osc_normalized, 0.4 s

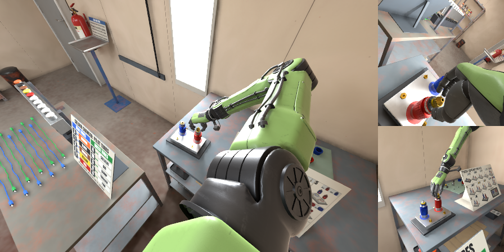R 377 -502 990, 6 -12 -99, 95 32 2, 33, tips 15 23 124, 23 70 125, 7 71 125, -10 40 66. Base. Head -52 50. Camera 97 -61 1633, 39 -51 -77, -79 -61 0

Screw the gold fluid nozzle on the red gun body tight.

[-0.003, 0.001, -0.001, -0.004, -0.002, -0.003, 0.53, -0.001, 0.031, 0.000, 0.000, -0.023, 0.000, 0.000, -0.032, 0.000, 0.000, 0.000, 0.000, 0.000, 0.000, 0.000, 0.000, 0.000]
